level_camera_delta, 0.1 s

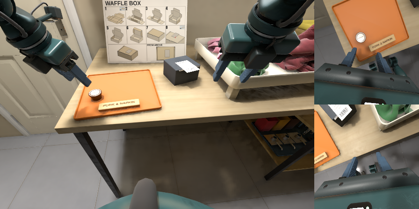R 181 176 300, 2 93 37, 100 1 -7, 56. L -226 208 341, 17 92 35, 90 0 -44, 58. Base. Head -4 42. Camera 337, 0 67 74, 100 0 0

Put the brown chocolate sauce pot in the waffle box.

R470503504495518501493 L500513517501485499500 B500500500
